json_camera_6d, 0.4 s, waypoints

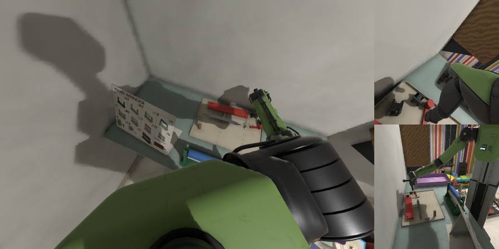R 490 -39 796, 11 49 87, 96 18 -22, 50, tips 15 2 125, 15 91 125, 6 44 75, -10 40 66. Base. Camera 795, 0 -44 -90
{"arm": {"position": [0.490, -0.039, 0.796], "rotation": [0.267, -0.854, 0.446, 0.958, 0.183, -0.222], "gripper": 0.050, "thumb": [0.015, 0.002, 0.125], "index": [0.015, 0.091, 0.125], "middle": [0.006, 0.044, 0.075], "ring": [-0.010, 0.040, 0.066]}, "base": [0.000, 0.000, 0.000]}

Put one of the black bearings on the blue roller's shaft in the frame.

{"arm": {"position": [0.503, -0.043, 0.800], "rotation": [0.382, -0.821, 0.424, 0.920, 0.292, -0.263], "gripper": 0.050, "thumb": [0.015, 0.002, 0.124], "index": [0.015, 0.091, 0.125], "middle": [0.006, 0.044, 0.074], "ring": [-0.010, 0.040, 0.066]}, "base": [0.000, 0.000, 0.000]}
